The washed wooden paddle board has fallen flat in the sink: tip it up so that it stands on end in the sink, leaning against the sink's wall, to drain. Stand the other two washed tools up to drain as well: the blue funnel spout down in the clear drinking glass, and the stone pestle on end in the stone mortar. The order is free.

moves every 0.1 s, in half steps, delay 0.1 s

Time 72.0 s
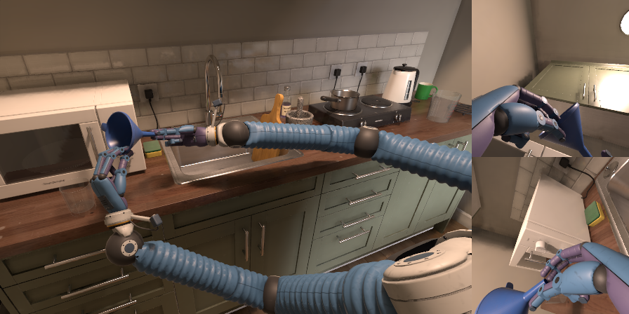C529 R444582432417478448444542571036t515516645i524567642m507567642r491531570e620605462 L428582402515457589558577527000t514466644i523450642m506451642r490464558e530694375

R542516534 L459472459488498508500
R516504509 L453470468476496514500
L457472479471496520500
R503496500 L463474490467496521500
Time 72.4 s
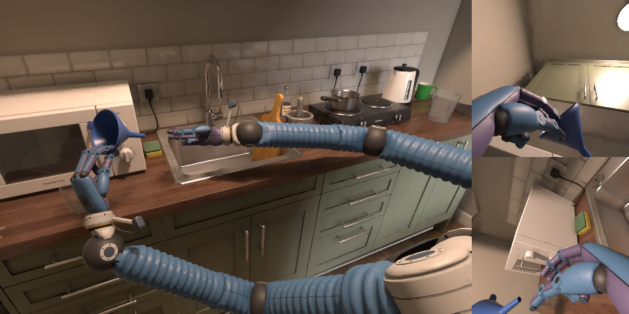C529 R452586440418478448444542571036t515516645i524567642m507567642r491531570e629607467 L419577395516469593552583519000t514466644i523450642m506451642r490464558e511691362

L467474497467494521500
R506494503500500500500 L469472498467494521500
L469474498467496521500e420462437
L466476499467496521500e421456438
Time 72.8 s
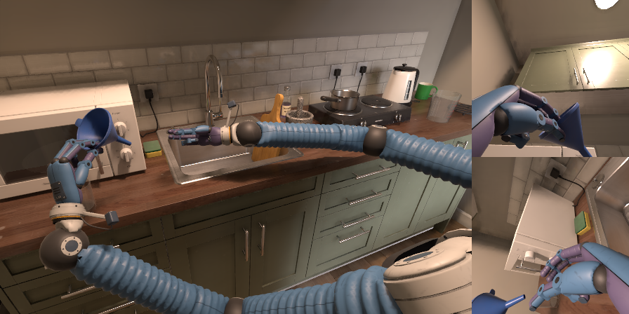C529 R452586441418478448444542571036t515516645i524567642m507567642r491531570e629606467 L413575395517491598540592502000t514466644i523450642m506451642r490464558e498686351

L466474499467494521500e425454437
L467474497467494521500e428450436
R504496498 L469474498466494523500
L470474500467496521500
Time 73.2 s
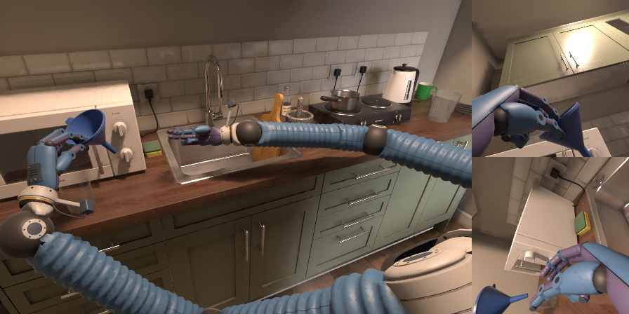C529 R452586441418478448444542571036t515516645i524567642m507567642r491531570e629606467 L404572395512520597525594478000t514466644i523450642m506451642r490464558e478674334

L469476501467496521500
L466480501467496521500
L463484499466494523500
L460492499468494523500
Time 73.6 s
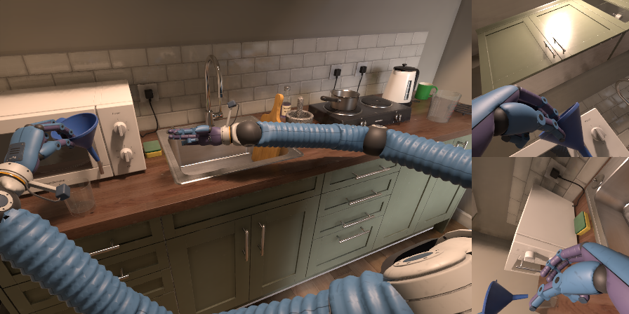C529 R452586441418478448444542571036t515516645i524567642m507567642r491531570e629606468 L396570395505544590512589456000t514466644i523450642m506451642r490464558e466660322

L453510495474496519500t503483499
L452528493479496514500
L467522494
L490506496
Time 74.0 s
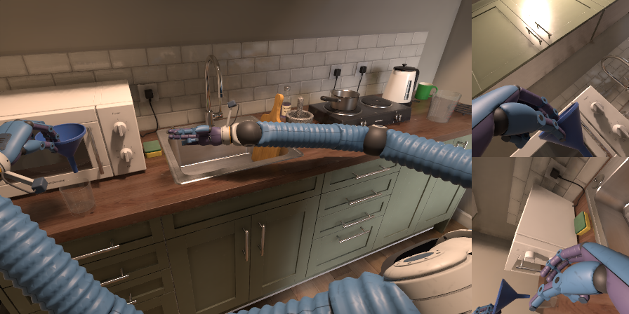C529 R452586441418478448444542571036t515516645i524567642m507567642r491531570e629606468 L386574394497559581504581441000t515466644i523450642m506451642r490464558e461653316

hold
L504494498499500501500
hold
hold
